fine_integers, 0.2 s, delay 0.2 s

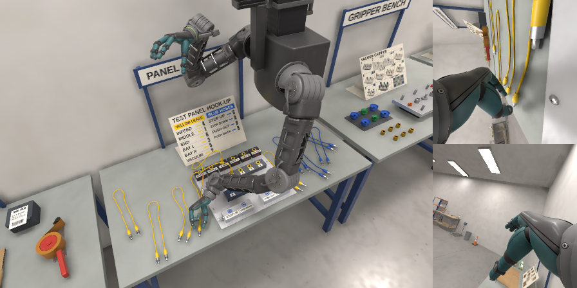R 439 58 736, 47 60 -65, 63 28 72, 96, tips 15 -12 123, 21 106 124, 4 106 125, -13 107 122. L 486 258 34, 19 79 -58, -97 24 0, 14, tips 15 -26 124, 15 -68 125, 7 -43 74, -10 -40 66. Base. Camera 481 895 1109, -14 -72 -68, -96 27 -9
43945,5813,73628,12984,23961,12443,9600,1497,-1197,12309,2111,10565,12424,396,10619,12530,-1254,10669,12162,48574,25850,3433,-14164,18072,7258,1426,1519,-2641,12435,1492,-6794,12547,666,-4338,7379,-1038,-4028,6573,0,0,0

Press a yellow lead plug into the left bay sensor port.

43942,5795,73644,12981,23962,12441,9600,1493,-1193,12310,2112,10562,12425,394,10616,12531,-1256,10666,12164,48488,25749,1202,-14178,18076,7242,1419,1546,-2657,12412,1456,-6717,12538,660,-4374,7410,-1036,-4028,6519,-12,0,0
